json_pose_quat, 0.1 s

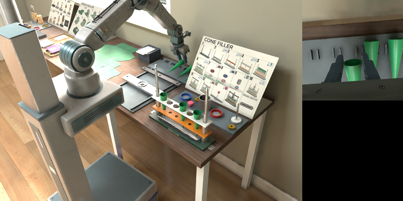R 736 -50 72, 28 -4 -96, -11 -99 1, 34. Base. Camera -470 -913 832, 59 57 -58, 66 -75 -7
{"arm": {"position": [0.736, -0.050, 0.072], "rotation": [0.014, 0.988, -0.051, 0.145], "gripper": 0.034}, "base": [0.000, 0.000, 0.000]}

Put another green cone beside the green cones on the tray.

{"arm": {"position": [0.713, -0.074, 0.106], "rotation": [0.034, 0.984, -0.039, 0.173], "gripper": 0.030}}
